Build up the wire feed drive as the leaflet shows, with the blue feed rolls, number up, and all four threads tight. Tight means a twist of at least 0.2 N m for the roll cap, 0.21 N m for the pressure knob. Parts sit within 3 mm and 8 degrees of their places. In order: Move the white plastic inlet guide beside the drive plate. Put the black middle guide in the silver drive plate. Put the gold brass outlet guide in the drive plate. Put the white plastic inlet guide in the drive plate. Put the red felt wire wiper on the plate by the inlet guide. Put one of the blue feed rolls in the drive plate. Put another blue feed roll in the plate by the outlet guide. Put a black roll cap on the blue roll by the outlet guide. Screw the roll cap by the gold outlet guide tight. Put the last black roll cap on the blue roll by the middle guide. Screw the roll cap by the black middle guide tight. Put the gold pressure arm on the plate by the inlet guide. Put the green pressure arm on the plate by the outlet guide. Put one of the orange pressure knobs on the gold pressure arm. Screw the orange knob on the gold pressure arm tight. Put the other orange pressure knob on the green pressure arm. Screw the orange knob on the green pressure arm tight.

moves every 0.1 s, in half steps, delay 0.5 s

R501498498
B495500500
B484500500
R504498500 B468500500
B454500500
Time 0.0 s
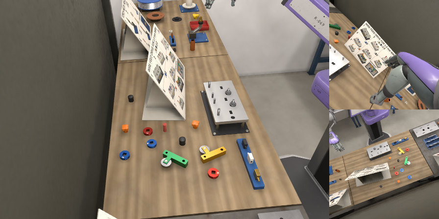C542 R558619556500600500402500480093t515490622i521603619m504605623r487605619l472601598e600580549

B445500500
B444500500
B448500500
B456500500
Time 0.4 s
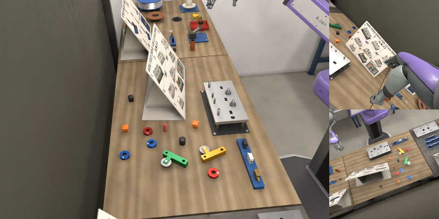C542 R564619557501600500402501479093t515490622i521603619m504605623r487605619l472602598e607580550

B468500500
B485500500
hold
hold
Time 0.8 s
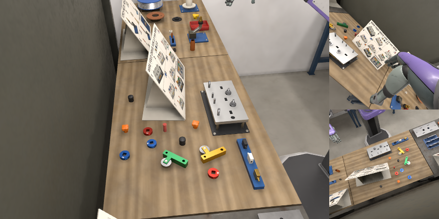C542 R587619562500600500402500480093t515490622i521603619m504605623r487605619l472602598e628580555

hold
hold
hold
Ri501500500r500495501l500499500
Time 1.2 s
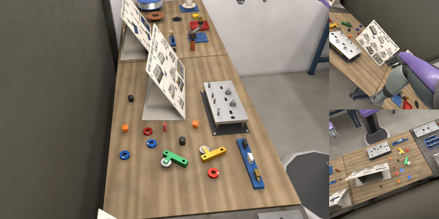C542 R595619564500600500402500480093t515490622i521603619m504605623r487605619l472602598e636580557

Rm501500500r500474502l501486506
Ri502500500m502500500r501442487l504458504
Rm502500500r503438465l508441486
Rr504459462l509450468
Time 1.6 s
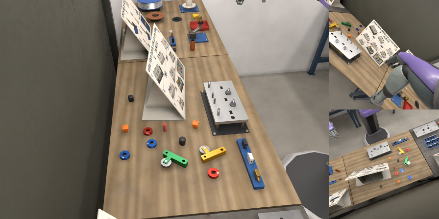C542 R595619564500600500402500480093t515490622i521603619m504605623r487605619l472602598e637580557

Rr503484472l506474471
Rl503493486
Rr500499495l502498496
R499502495t500503500i500498501m500497500r500499497l501499496
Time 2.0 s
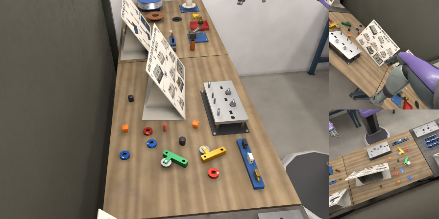C542 R595619564500600500402500480093t515490622i523603619m506605623r489547607l475559602e637580557

R495506485t500507500i500494502m500493500
R490512471500502500500t500509500i500492503m500491500l501500498
R483518455t500510500i500490503m500490500
R478526440500502500500t500511500i500490502m500489500
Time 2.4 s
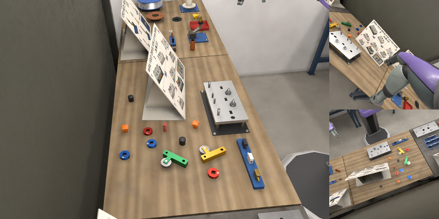C542 R595619564500600500402500480093t515490622i523603619m506605623r491532580l481533574e637580557

R472530430500502500500t500511500i500490501m500489500
R469532423500504500500t500510500i500490501m500489500
R468534421500504500500t500507500i500490500m500489500
R468536421500504500500t500506500i500489500m500489500
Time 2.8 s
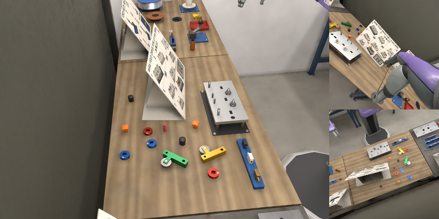C542 R593622559500600500402500480080t515500622i523595622m506595623r491531578l481532571e635582552

R470536422t500505500i500491500m500493500
R473536421499504502500t500506500i500496500m500495500
R473534424t500507500i500496500m500496500
R473532424499504502500t500499499i500496499m500498499
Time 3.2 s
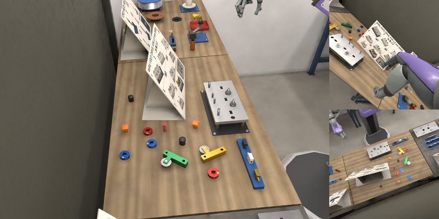C542 R587628544501600500402501483054t515512622i523581623m506581623r491531578l481532571e631588539

R473532424t501512497i499490499m500491498r500500497l501500498
R473532424500504500500t500501500i501500500m500499500r500501500l501500500
R472530423
R471530424499504502500t499499501i500503501m500502501r500500501
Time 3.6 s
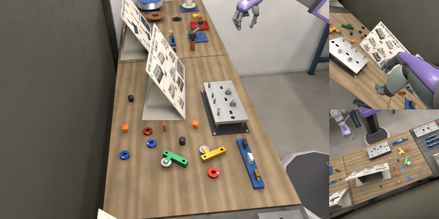C542 R581636528501600500401501485038t515519622i523573623m506572623r491531578l481532571e628595525

R470532422i500502500m500502500
R472532423499502502500
R472532423500502500500
R473532428500504500500
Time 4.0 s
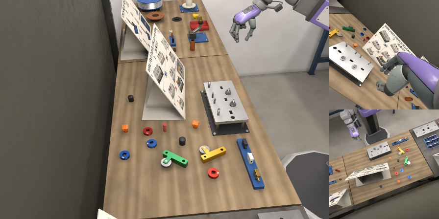C542 R575642513501600500401501488031t515523622i524569623m506569622r491532578l482532570e624600511

R477526437
R485520451499502502500
R488514465499502502500
R492508479
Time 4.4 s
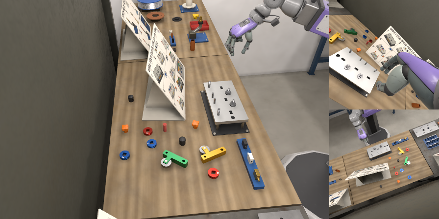C542 R569649497501600500401501489032t515524622i524571623m506571623r492531578l482532571e619606498

hold
R501500498
hold
hold
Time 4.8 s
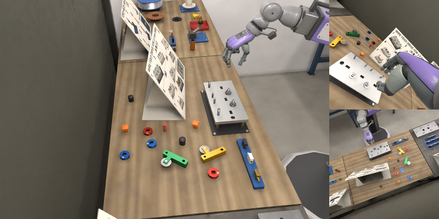C542 R565654486500600500400500491032t515524622i524571623m506571622r492531578l482532571e616610489

hold
hold
hold
R501498503
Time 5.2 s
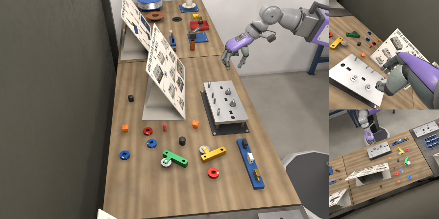C542 R564654485500600500400500492032t515524622i524571623m506571622r492531578l482532571e616610488

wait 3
R503504490
R503508479
R505514461
R504518446
R506524431
R506528424
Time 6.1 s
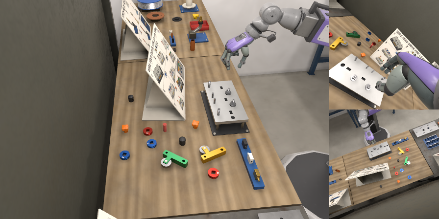C542 R564654485500600500400500492032t515524622i524571623m506571622r492531578l482532571e616610488

R506530420
R505530421
R504530423
R506530424
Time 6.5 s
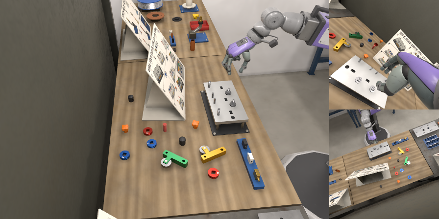C542 R565658477500600500400500492032t515524622i524571623m506571622r492531578l482532571e617613480

R507530422
R507532422
R508532421
R509532419
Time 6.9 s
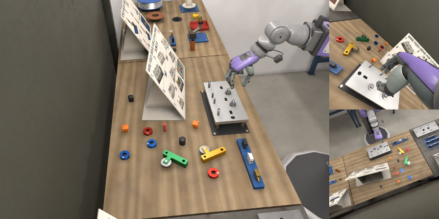C542 R566664461500600500400500492032t515524622i524571623m506571622r492531578l482532571e618619467

R509530419
R506528420
R506530420
R506530420
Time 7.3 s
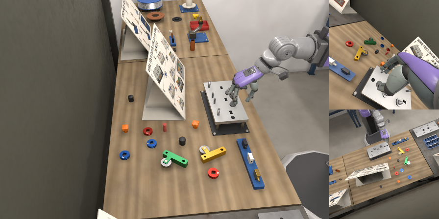C542 R567670445500600500400500492032t515524622i524571623m506571622r492531578l482532571e619624454

R506532424
R504534430
R506538443
R507538457
